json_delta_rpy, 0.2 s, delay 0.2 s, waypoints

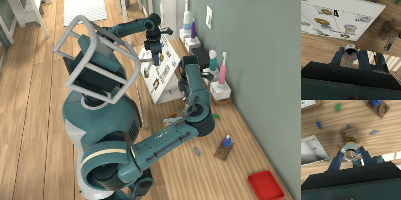R 392 143 200, 0 0 -100, 5 -100 0, 54. L 288 388 263, -1 0 -100, 6 -100 0, 44. Base. Camera 163 -657 1062, 5 70 -71, 98 -16 -9

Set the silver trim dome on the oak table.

{"right": {"position": {"x": -0.6, "y": -3.9, "z": 6.0}, "rotation": {"roll": 0.0, "pitch": 0.1, "yaw": -0.4}, "grip": 0.40}, "left": {"position": {"x": 0.3, "y": -0.2, "z": 0.0}, "rotation": {"roll": -0.2, "pitch": -0.5, "yaw": -0.5}, "grip": 0.31}, "base": {"forward": -0.2, "left": -0.1, "turn_left": 0.0}}
